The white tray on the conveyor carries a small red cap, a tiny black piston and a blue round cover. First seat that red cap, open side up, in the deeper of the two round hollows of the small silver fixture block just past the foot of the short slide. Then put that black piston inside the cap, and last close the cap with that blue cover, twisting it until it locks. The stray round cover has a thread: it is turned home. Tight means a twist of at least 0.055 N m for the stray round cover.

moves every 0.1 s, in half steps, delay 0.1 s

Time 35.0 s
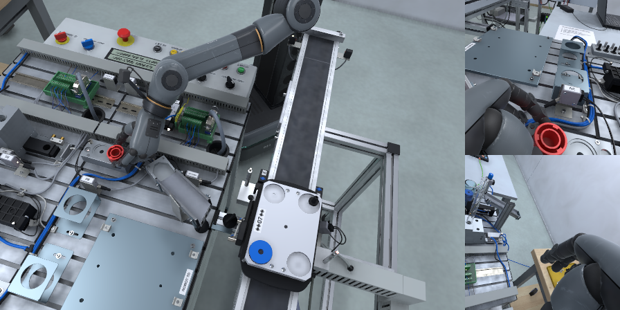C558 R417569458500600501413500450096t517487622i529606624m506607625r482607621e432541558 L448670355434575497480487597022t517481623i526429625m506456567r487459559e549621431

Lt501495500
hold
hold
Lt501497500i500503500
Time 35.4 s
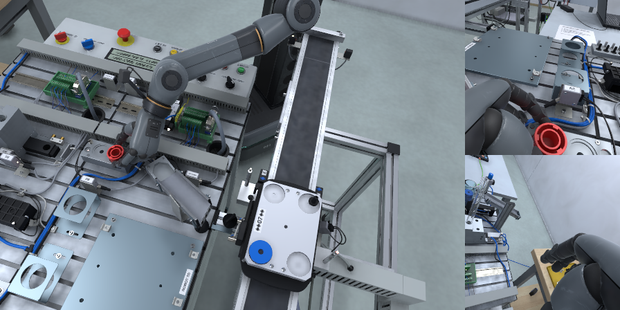C558 R417569458500600501413500450096t517487622i529606624m506607625r482607621e432541558 L448670355434575497480487597022t517481624i526429625m506456567r487459559e549621431

Lt500500499i500500501
Lt500501500i500499500
L500500500t500502500i500498500
Lt500502500i500497499
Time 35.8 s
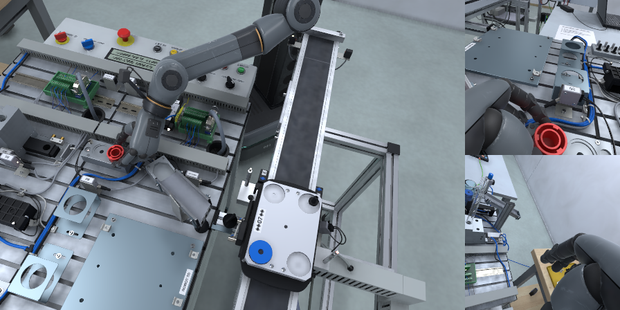C558 R417569458500600501413500450096t517487622i529606624m506607625r482607621e432541558 L448670355434575497480487597024t517483624i526428625m506456567r487459559e549621431

Lt500503500i500497500
Lt500502500i500496500
Li500498500
hold
Li500499500m500500503r500501503
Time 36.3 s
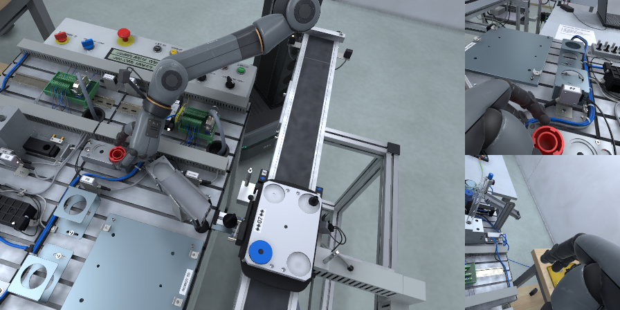C558 R417569458500600501413500450096t517487622i529606624m506607625r482607621e432541558 L448670355434575497480486597028t517485624i526424625m506456567r487459559e549621431

Lt500504500i501495500m500500505r500501505
Lm500500506r500501506
Lt500503500r500500504
Lm500500503
Li500499500r500500501
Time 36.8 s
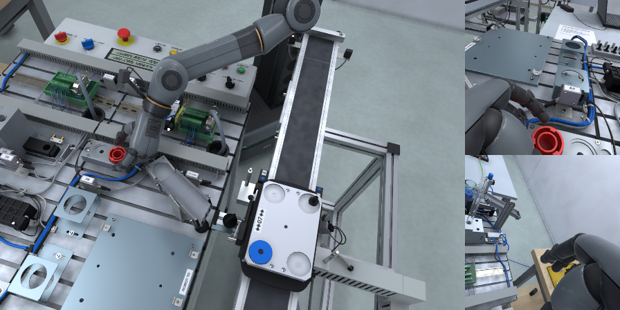C558 R417569458500600501413500450096t517487622i529606624m506607625r482607621e432541558 L448670355434575497480486597034t517489624i527420625m506456574r487460566e549621431

Lr500500501
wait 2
L500498500500502498500
L500498500499504496500
L500496500498506492500
L500494500497508486500
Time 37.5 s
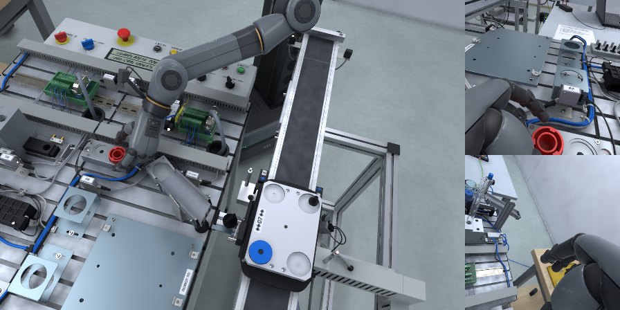C558 R417569458500600501413500450096t517487622i529606624m506607625r482607621e432541558 L448670355435576498482487597035t517489624i527419625m506456575r487460567e549620431

L498492500496512482500
L496492501497514478500
L498490499496516476500
L497488497494516475500
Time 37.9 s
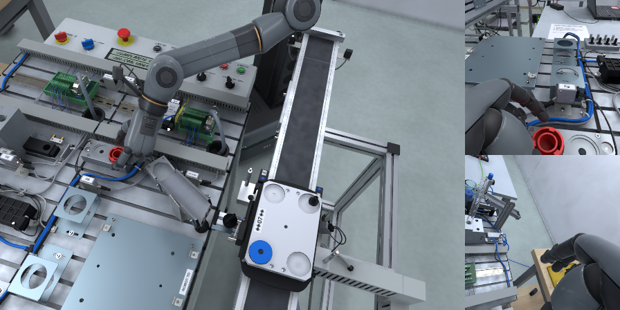C558 R417569458500600501413500450096t517487622i529606624m506607625r482607621e432541558 L448669355444583501488491599035t517489624i527419625m506456575r487460567e548618428

L498488499494518473500
L496488499495520472500
L496488499495520472500
L496490499495518470500
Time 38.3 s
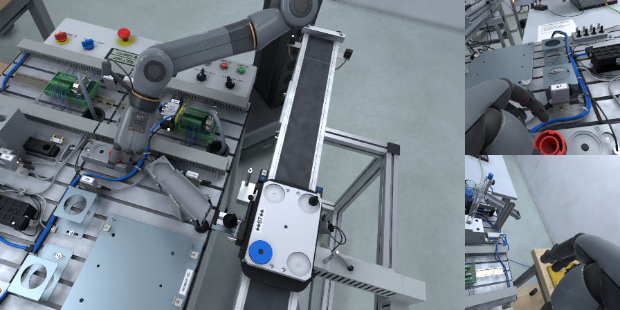C558 R417569458500600501413500450096t517487622i529606624m506607625r482607621e432541558 L447667355462592503500497600035t517489624i527419625m506456575r487460567e544613424

L496490499493518471500
L496490499494518473500
L496490501496516476500
L498492499497514478500
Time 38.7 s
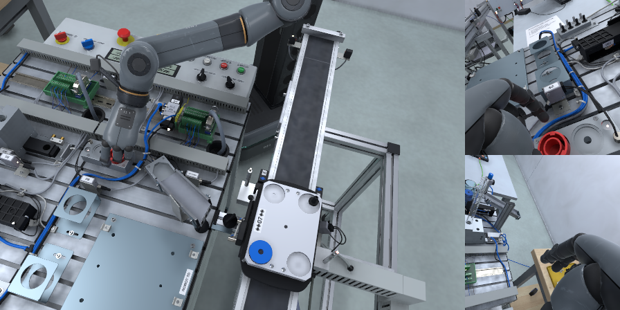C558 R416569458500600501413500450096t517487622i529606624m506607625r482607621e432541558 L447665355485599503515500599035t517489624i527419625m506456575r487460567e538608421

L498494499496512482500
L498494500496510484500
L498496500497508488500
L500498500498506492500
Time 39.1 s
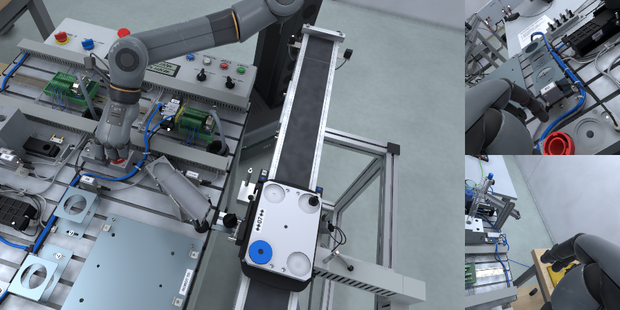C558 R417569458500600501413500450096t517487622i529606624m506607625r482607621e432541558 L447663354498600501524499597035t517489624i527419625m506456575r487460567e534605421

hold
hold
hold
L500496500t500499500i500501500
L500492500t500498500
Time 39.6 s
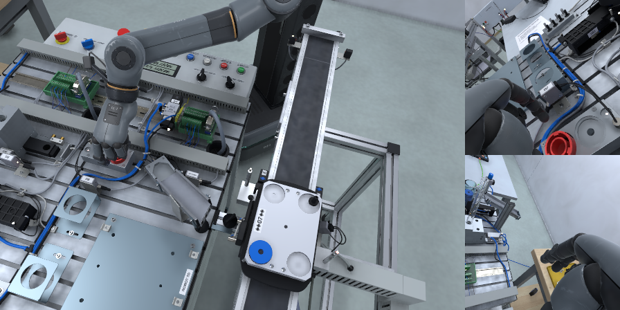C558 R417569458500600501413500450096t517487622i529606624m506607625r482607621e432541558 L447663354501600500525499597035t517489624i527419625m506456575r487460567e534605420

L500484500t500496500i500504500m500500499r500500499
L500478500t500499500i500501500m500499500r500500501
L502472500t500498500i500503500m500500499r500500499
L504468499t500496500i500504500m500500498r500500498
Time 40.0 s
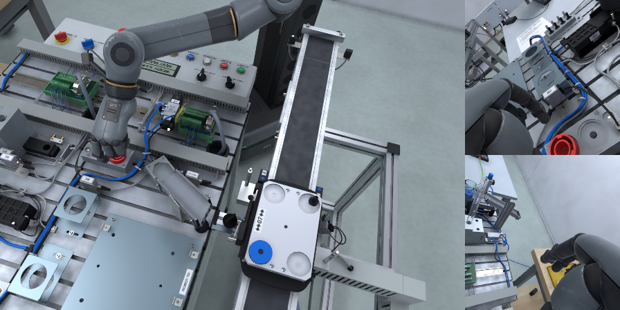C558 R417569458500600501413500450096t517487622i529606624m506607625r482607621e432541558 L447660354500600500525499597031t517486624i526421625m506456574r487460567e535604420

L506460499t500499500i500502500m500500501r500500499e513488485
L508454498i500499500r500500501
L512450497
L519448495t499500500i500499500
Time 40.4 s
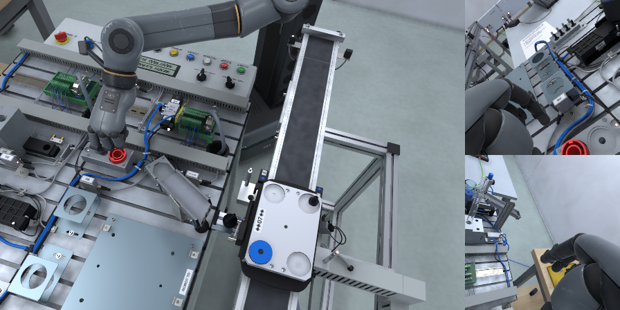C558 R417569458500600501413500450096t517487622i529606624m506607625r482607621e432541557 L448652354500600500525500597028t517485624i526424625m506456575r487460566e537603417

L525444494
L529444491t500499500
L537444489t501495500i500504500m500500499r500500499
L546444487t501498500i500502500m500500499r500500501
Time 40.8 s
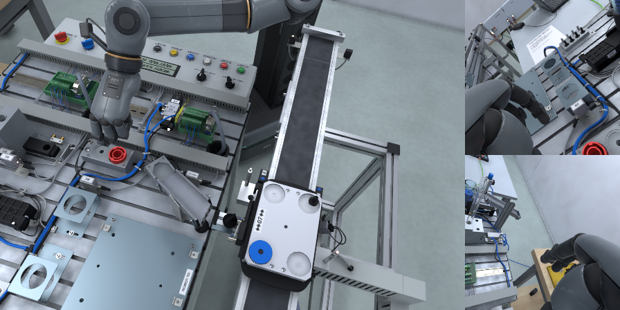C558 R417569458500600501413500450096t517487622i529606624m506607625r482607621e432541557 L453640353500600500525500597029t516485624i526423625m506456575r487460567e543601414

L554448485t500496500i500503500r500500499
L559452482t500501500i500500501m500500501r500500501
L565456478i500499500m500500501e554480485
L568460474t500501500i500501500
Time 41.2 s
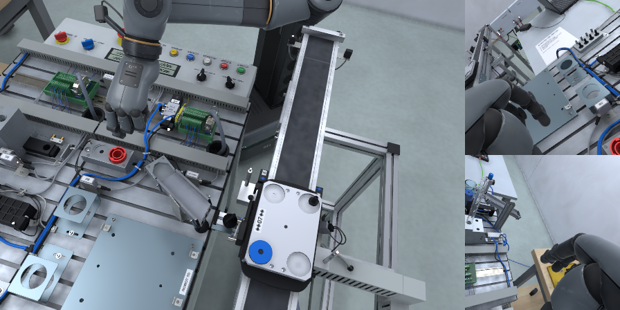C558 R417569458500600501413500450096t517487622i529606624m506607625r482607621e432541557 L466628349500600500525500597025t517482624i526425625m506456575r487460567e556597410

L572464473i500501500
L576468472t500499500i500501500
L579472471
L581478470i500501500
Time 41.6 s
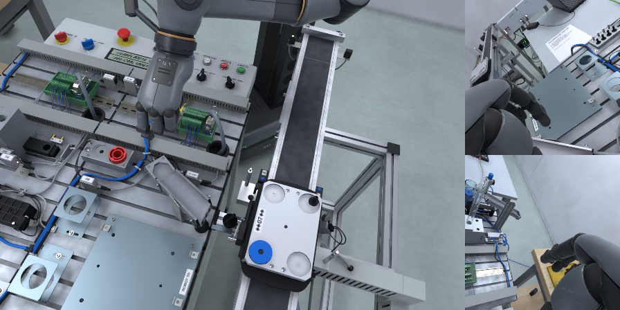C558 R417569458500600501413500450096t517487622i529606624m506607625r482607621e432541558 L482620343500600500525500597025t517482624i526426625m506456575r487460567e568593409

L581480470t500498500
L581482470t500499500
L581484470t500498500i500501500
L581488470t500499500
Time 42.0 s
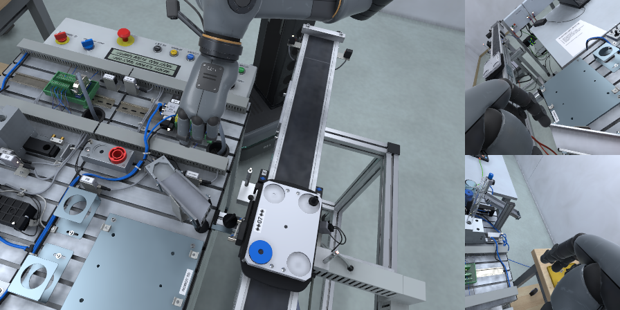C558 R417569458500600501413500450096t517487622i529606624m506607625r482607621e432541558 L500616337500600500525500597023t517481624i526427625m506456575r487460567e580590411

L579490471t500498500i500501500
L579494471t500499500i500501500
L577496469t500498500i500501500e538488512
L575500470i500502500
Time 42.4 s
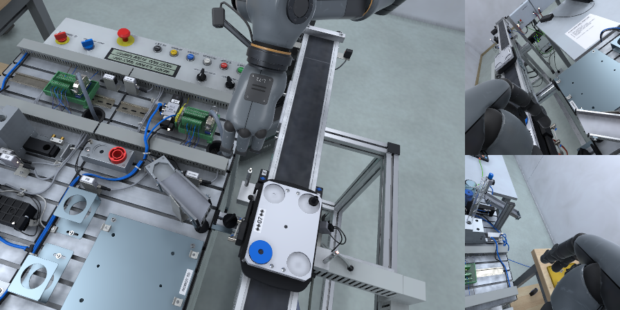C558 R417569458500600501413500450096t517487622i529606624m506607625r482607621e432541558 L515615331500600500526500597021t517480624i526428625m506456575r487460567e587589413

L572502473
L568506476t500499500
L564508475i500501500
L562510475t500499500i500502500
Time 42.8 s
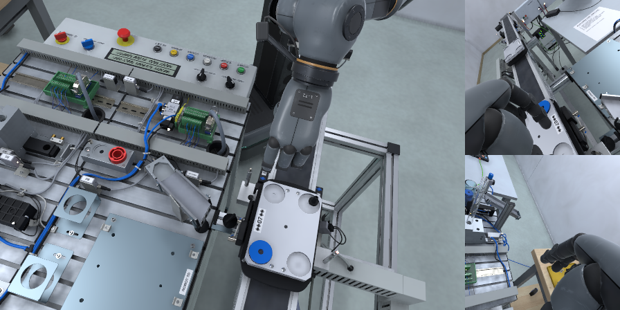C558 R417569458500600501413500450096t517487622i529606624m506607625r482607621e432541558 L532615324500600501525499597019t517478624i526430625m506456575r487460567e595588417

L558514478t500498500i500501500
L551516482i500501500
L545518483
L539522484
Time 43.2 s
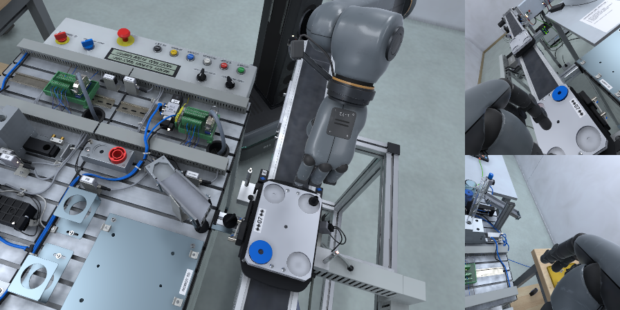C558 R417569458500600501413500450096t517487622i529606624m506607625r482607621e432541558 L543618320500600501526499597017t517477624i526431625m506456575r487460567e597589418

L532526488
L524526490
L515524494
L508520498
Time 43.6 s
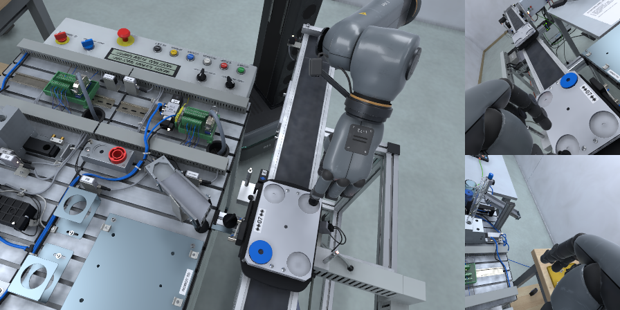C558 R417569458500600501413500450096t517487622i529606624m506607625r482607621e432541557 L550623317500600501525499597017t517477624i526431625m506456575r487460567e598590420

L504514499
L502510500
hold
hold
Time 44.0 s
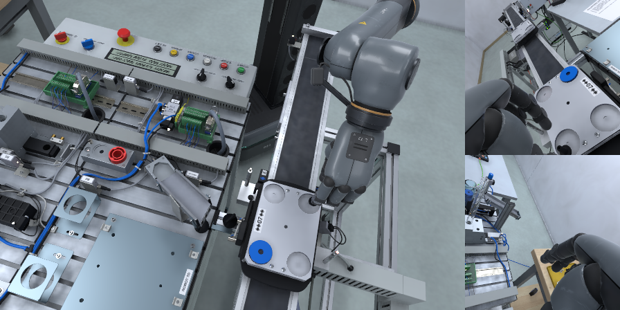C558 R417569458500600501413500450096t517487622i529606624m506607625r482607621e432541557 L551627317501600501525499597016t517477624i526431625m506456575r487460567e598592420

hold
L500502500t500499500i500501500
L500508500t500497500i500502500
L500514500t500495499i500505499m500500499r500500499
L502516500t500497500i500503500
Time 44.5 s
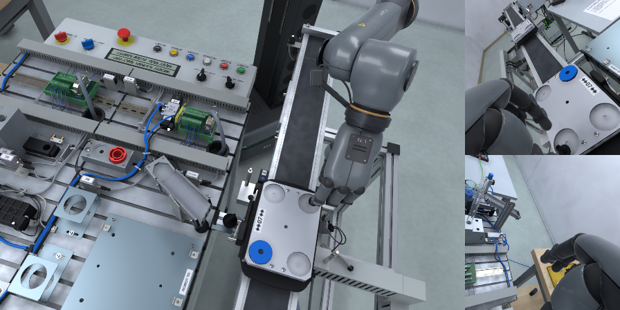C558 R417569458500600501413500450096t517487622i529606624m506607625r482607621e432541557 L551628317500600501525499597014t517475624i525432625m506456575r487460567e598592420

L502518500t500497499i500503499
L502522500t500496499i500503499m500500497r500500497
L502520500t499500500i500501500m500500501r500500501
L502518500t500497500i500503500m500500499r500500499
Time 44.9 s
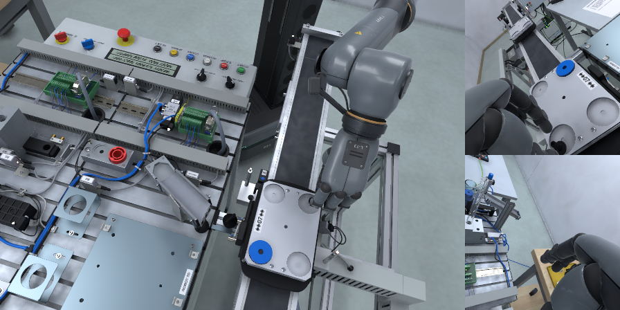C558 R417569458500600501413500450096t517487622i529606624m506607625r482607621e432541557 L552632316501600501525499597008t517471623i525437624m506456573r487460565e597594421

L500514500t500497500m500500498r500499498
L500510500t500500501i500499500m500500501r500500501
Li500498501
Lt499502500
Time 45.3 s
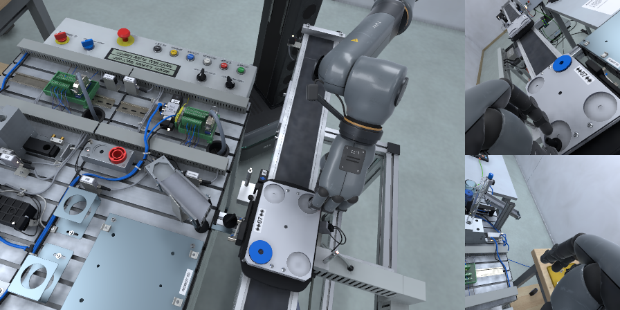C558 R417569458500600501413500450096t517487622i529606624m506607625r482607621e432541557 L552635316500600501525499597006t517470624i525438624m506456573r487460565e597595421

Lt500501500
hold
Lt500497500i500503500
L500502500t500495499i499505499m500500499r500500499
Lt500497500i500503500m500501500r500500499
Lt500495500i499505500m500501500r500499500
